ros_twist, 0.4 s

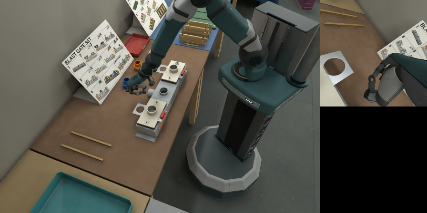R 455 -334 914, -7 5 -100, 75 -65 -9, 7, tips 18 30 106, 18 61 108, 7 44 66. Base. Camera 810 408 1801, -35 -53 -78, -80 59 -4

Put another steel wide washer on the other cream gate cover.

twist: {linear: {x: 0.153, y: 0.227, z: 0.018}, angular: {x: 0.03, y: 0.05, z: 0.53}}
gripper: {position: 0.005}
thumb: {thumb_x: 0.000, thumb_y: 0.000, thumb_z: 0.003}
index: {index_x: 0.000, index_y: 0.000, index_z: 0.000}
middle: {middle_x: 0.000, middle_y: 0.002, middle_z: 0.000}
cmd_vel: {linear: {x: 0.000, y: 0.000}, angular: {z: 0.000}}
